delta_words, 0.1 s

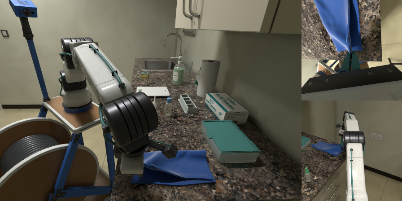R -35 355 327, -1 92 39, 1 39 -92, 5. Camera 415, 1 43 90, 100 -2 0

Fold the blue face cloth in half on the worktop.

R left 7 down 21 near 4 tipaway 3 open 1
